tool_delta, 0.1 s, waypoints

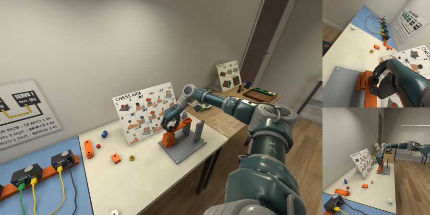R 54 463 508, 0 100 0, -96 0 -27, 33, tips 15 23 124, 24 70 126, 6 71 126, -10 41 66, -21 39 59. Base. Head -44 33. Camera 1370, 0 54 84, 100 0 0

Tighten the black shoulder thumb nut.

R501501500500500467499t500501500i500500500m500500500r500500500l500500499 B500501500 E500500
